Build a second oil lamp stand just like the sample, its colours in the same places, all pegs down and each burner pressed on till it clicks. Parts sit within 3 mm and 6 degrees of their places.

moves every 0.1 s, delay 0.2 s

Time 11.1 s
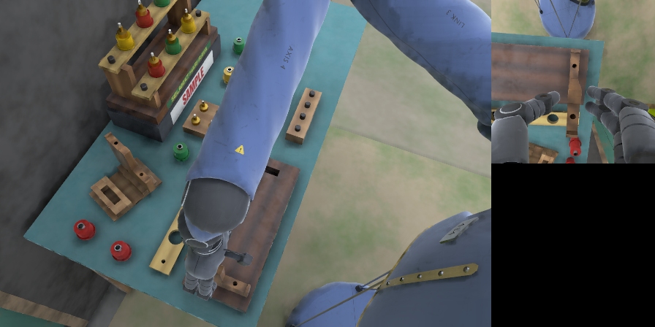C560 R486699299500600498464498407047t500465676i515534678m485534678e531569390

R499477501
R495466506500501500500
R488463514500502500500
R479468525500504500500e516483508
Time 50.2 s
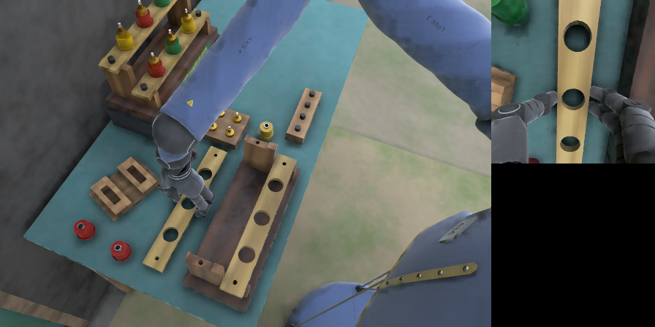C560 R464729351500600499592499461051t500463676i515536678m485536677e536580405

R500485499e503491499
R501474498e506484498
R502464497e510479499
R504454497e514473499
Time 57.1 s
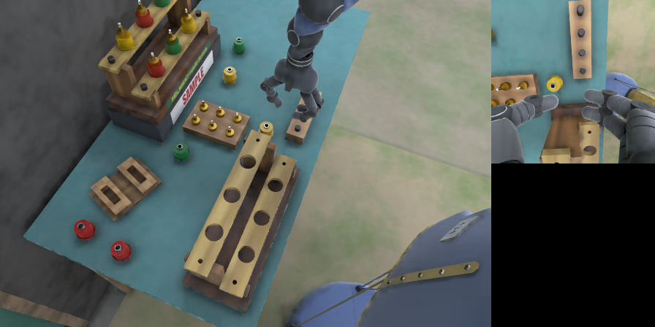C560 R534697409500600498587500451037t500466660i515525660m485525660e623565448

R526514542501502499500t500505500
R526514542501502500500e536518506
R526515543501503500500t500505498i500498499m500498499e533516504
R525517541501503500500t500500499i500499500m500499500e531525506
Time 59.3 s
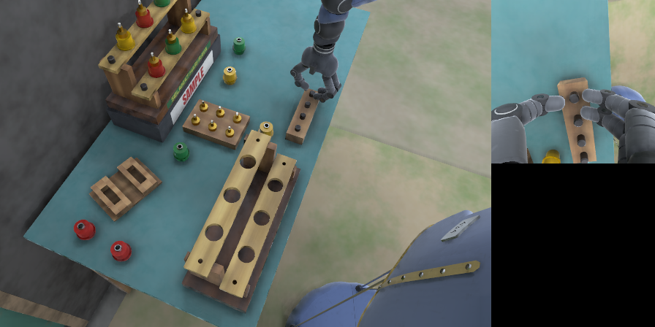C560 R556723447500600500583500444026t500475658i515523660m485523660e654593459

Re503509502
hold
hold
hold
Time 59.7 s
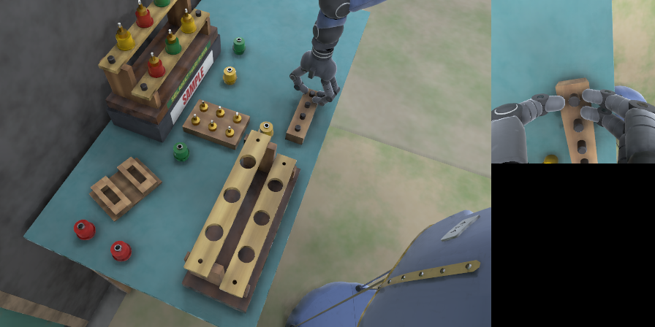C560 R556726446500600499583500444026t500475658i515523660m485523660e654598460

Rt500505500i500495500m500496500
hold
Ri500495500m500496500
Rt500503500i500495500m500495500
Rt500503500i500495500
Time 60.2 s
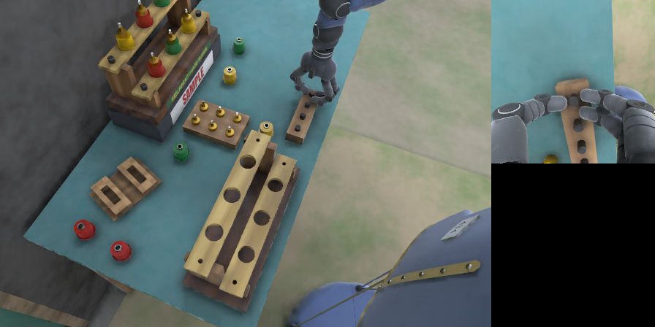C560 R556726446500600499583500444018t500479658i515519660m485520660e655598460

Ri500495500m500496500
Rt500503500i500495500m500495500
Rt500498500i500501500
Rm500495501
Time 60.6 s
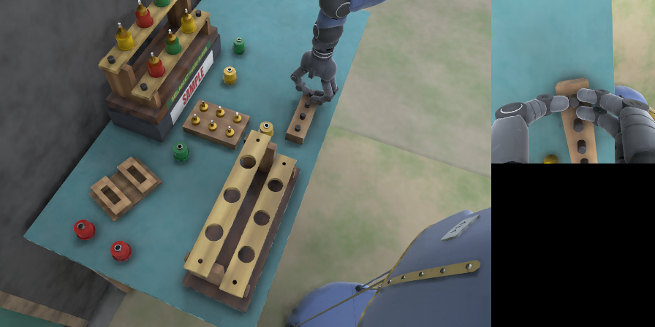C560 R556726446500600499583500444011t500482659i515515660m485516660e655598460

Rm500495500
Rm500495500
Rt500502500i500499500m500500499
Rt500504499i500497499m500500499
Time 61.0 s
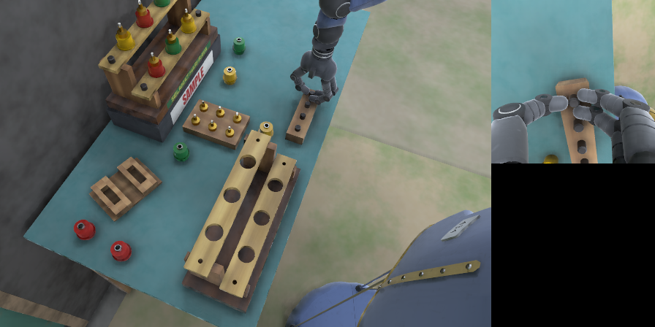C560 R556726446500600499583500444011t500480659i515516660m485510660e655598460

Rt500506498i500495499m500499499
Rt500504498i500496498
Rt500502499i500497499m500499500
R500498499
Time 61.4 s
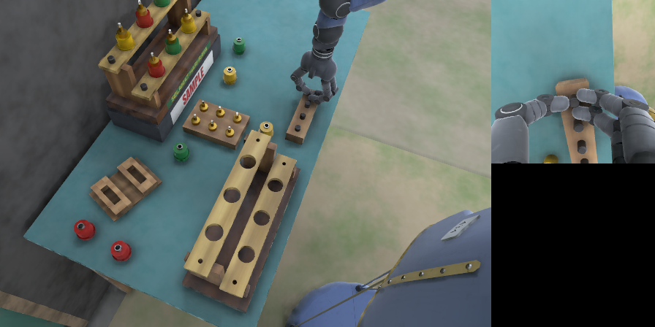C560 R556726446500600499583500444007t500483658i515515660m485509659e655598460

Rm500499500
Rt500502499
Rt500503499i500496498
hold
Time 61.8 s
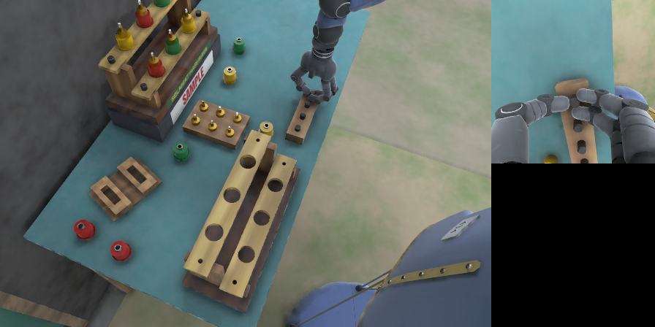C560 R556726446500600499583500444006t500483658i515515660m485509659e655598460

R500496499
R500493499
R500488498
R500482498
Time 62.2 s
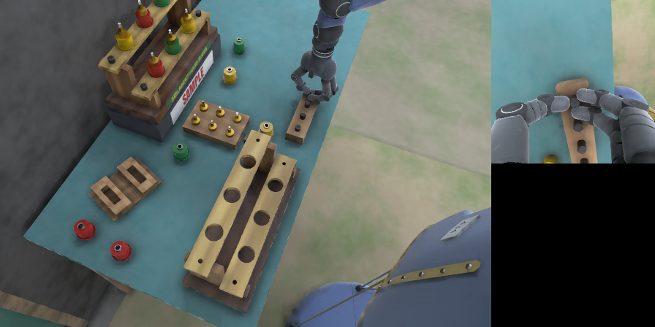C560 R556725446500600499583500444006t500484658i515515660m485508659e655598460

R500475498
R499470497500499500500e504487496
R495469488500493499500m500498499
R490471478500486499500i500495498
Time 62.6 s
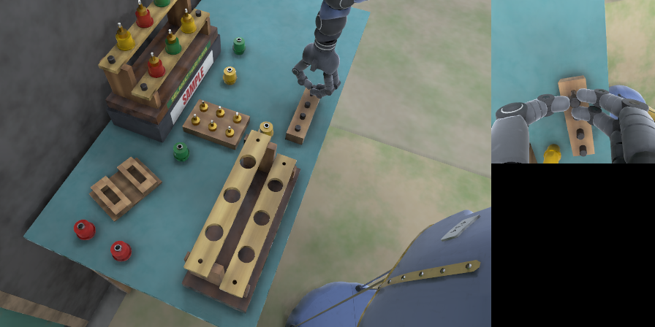C560 R556717446499600500583500445005t500484658i515515660m485508659e657596460

R488478473499482499500t500503499
R487483473499481499500m500498499
R486485473500482499500t500504499i500495498
R486485473500482499500t500503499e480487498
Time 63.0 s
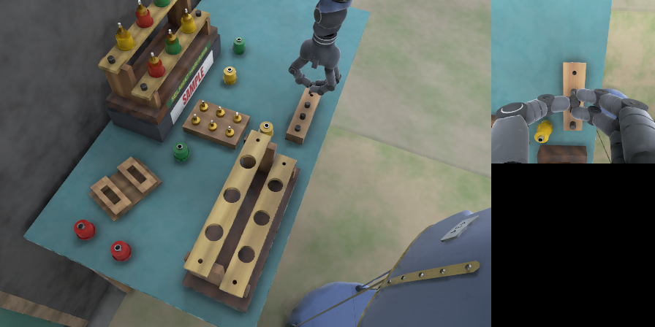C560 R552707437500600499593499464005t500484658i515514660m485508659e653589458

R486484472499481499500e479486497
R486484472499481499500e479487496
R485485474500482499500e478488496
R485485474500482499500e479488496
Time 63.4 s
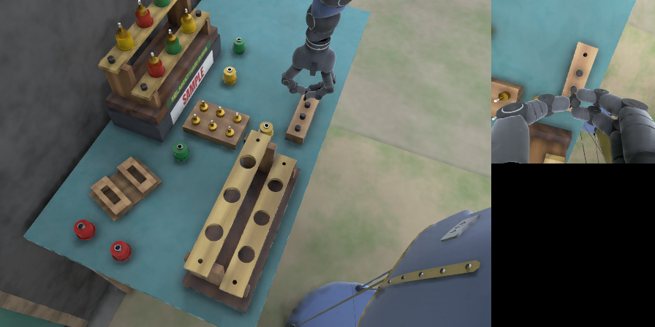C560 R546701426502600499600498492004t500484658i515514661m485508659e644582457

R485485474499482500500e480488495
R484485474499482500500
R484484474500482499500
R483485474500481499500
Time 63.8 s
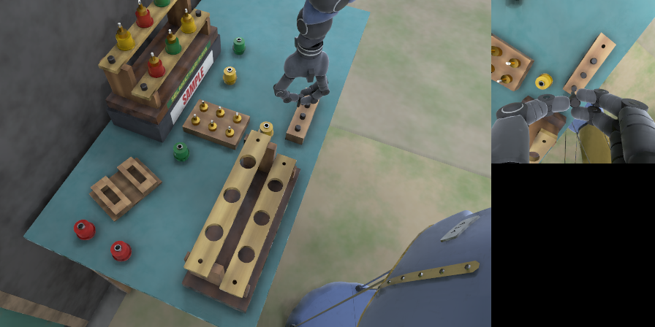C560 R540695415503600500598497519004t500484658i515514661m485508659e633575454

R483485475500481499500
R483485476500482500500
R482485475500482500500t500502500m500499500e477481487
R482485475500482499500t500502499e476468480
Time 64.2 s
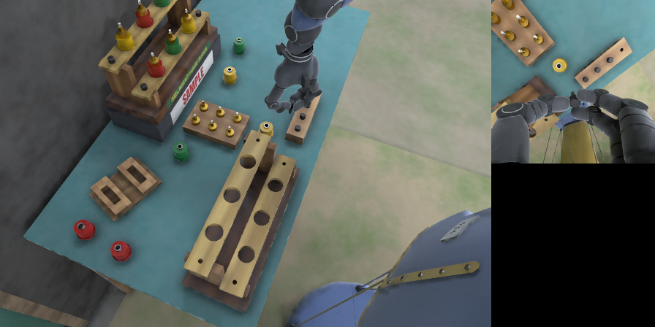C560 R532689404504600502588496547004t500484658i515514661m485507659e621569450

R482484476500482499500i500495497e477472480
R481484476500482500500t500503499i500494497e479482484
R481485477500482500500m500498499
R481485477500481500500
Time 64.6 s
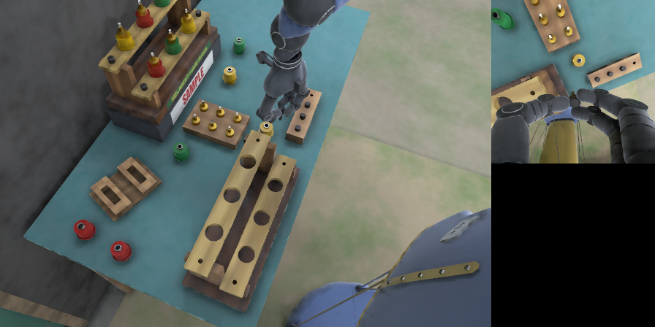C560 R525683394504600503572495569005t500484658i515514661m485507659e610557442

R480485477501481500500
R480487478501482500500
R483493480500485500500m500499499
R488501485500489500500
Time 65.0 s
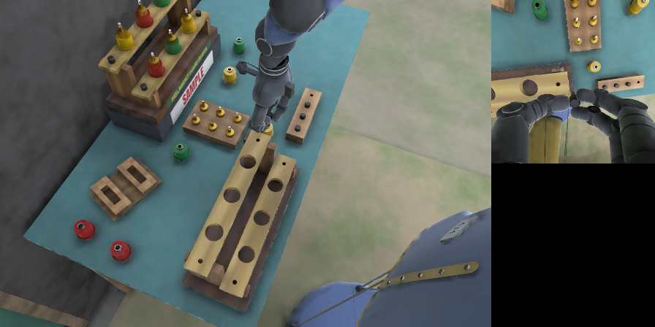C560 R516677384503600505549494587004t500484659i515514661m485507659e600551435

R494505492500494500500
R498505497t500502499i500495497e496503501
R500503499
hold
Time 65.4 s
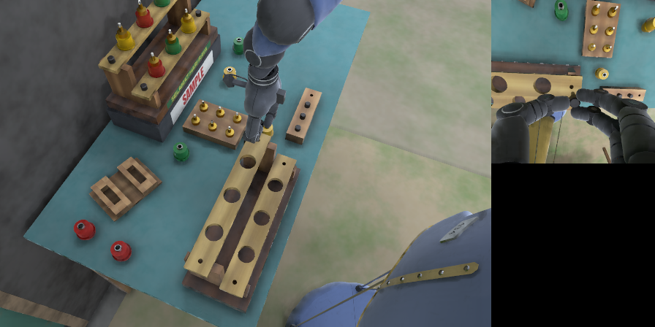C560 R512678379503600506537493593004t500484659i515514661m485507659e593550431

Rm500500501
hold
hold
R499506498501500502500
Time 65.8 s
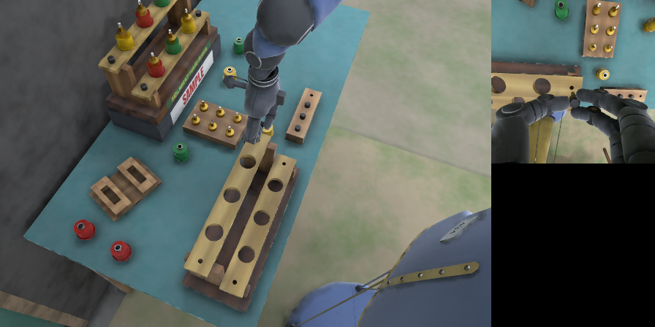C560 R512679379503600506537494593005t500484659i515514660m485507659e592550431

R499514498502499503500
R499513498501500502500
R500508498500500501500
R500505498
